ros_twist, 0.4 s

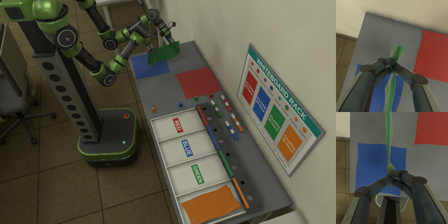R 439 154 171, 23 11 -97, 42 -91 0, 0, tips 0 -7 143, 12 5 145, -12 6 145. L 591 225 169, 37 17 -91, 42 -91 0, 0, tips 0 6 146, 12 -4 147, -12 -4 147. Base. Camera 580 -1213 1227, -3 62 -78, 100 -3 -6

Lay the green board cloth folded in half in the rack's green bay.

right_twist: {linear: {x: 0.000, y: 0.001, z: 0.000}, angular: {x: 0.00, y: 0.00, z: 0.00}}
right_gripper: {position: 0.000}
right_thumb: {thumb_x: 0.000, thumb_y: 0.000, thumb_z: 0.000}
right_index: {index_x: 0.000, index_y: 0.000, index_z: 0.000}
right_middle: {middle_x: 0.000, middle_y: 0.000, middle_z: 0.000}
left_twist: {linear: {x: 0.000, y: 0.001, z: 0.000}, angular: {x: 0.00, y: 0.00, z: 0.00}}
left_gripper: {position: 0.001}
left_thumb: {thumb_x: 0.000, thumb_y: 0.000, thumb_z: 0.000}
left_index: {index_x: 0.000, index_y: 0.000, index_z: 0.000}
left_middle: {middle_x: 0.000, middle_y: 0.000, middle_z: 0.000}
cmd_vel: {linear: {x: 0.051, y: -0.211}, angular: {z: -0.057}}
